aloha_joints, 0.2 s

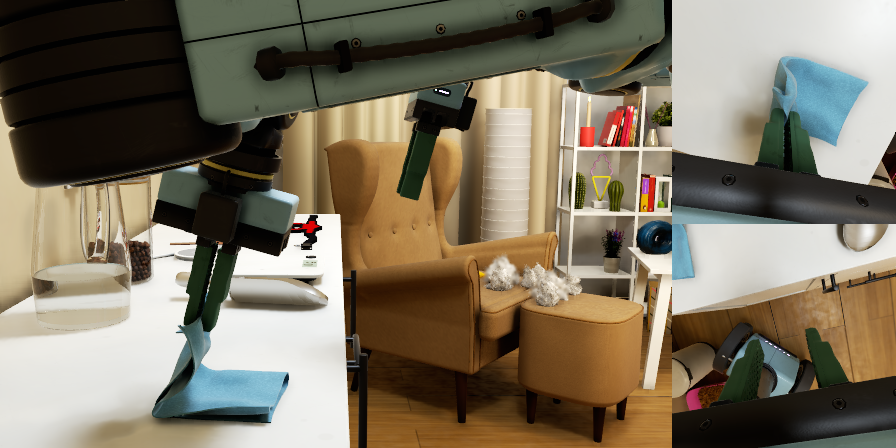R joints 90 16 -82 105 -97 86 -136, 408 33 996, 17 20 -97, 70 -72 -3, 43. L joints 66 64 -71 122 65 -94 6, 410 316 901, 20 16 -97, -74 -63 -25, 4. Torso joints 253. Camera -109 669 1069, 70 -70 -14, -71 -71 0
[1.153, 1.108, -1.244, 2.125, 1.132, -1.640, 0.099, 0.03, 1.572, 0.287, -1.431, 1.833, -1.696, 1.502, -2.367, 0.39, 0.253]

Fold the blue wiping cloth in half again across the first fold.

[1.138, 1.087, -1.307, 2.217, 1.019, -1.660, 0.216, 0.04, 1.573, 0.287, -1.430, 1.833, -1.695, 1.502, -2.367, 0.39, 0.253]
